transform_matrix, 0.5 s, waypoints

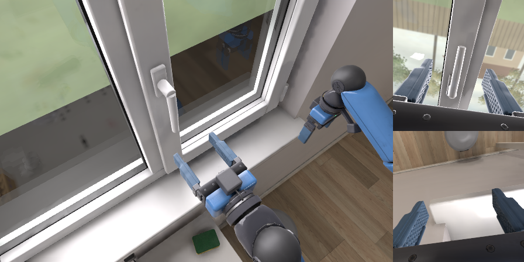R 682 -219 1145, 0 0 -100, 0 100 0, 94. L 725 203 1387, 100 0 0, 0 100 0, 73. Camera 518 339 1840, 46 -30 -84, -57 -82 -1
right matrix: -1.000 0.002 -0.001 0.682 0.002 1.000 0.001 -0.219 0.001 0.001 -1.000 1.145; gripper: 0.094
left matrix: 0.000 0.001 1.000 0.725 -0.001 1.000 -0.001 0.203 -1.000 -0.001 0.000 1.387; gripper: 0.073

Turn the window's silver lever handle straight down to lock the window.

right matrix: -1.000 0.002 -0.001 0.682 0.002 1.000 0.000 -0.216 0.001 0.000 -1.000 1.145
left matrix: 0.000 0.004 1.000 0.695 -0.001 1.000 -0.004 0.207 -1.000 -0.001 0.000 1.387; gripper: 0.094
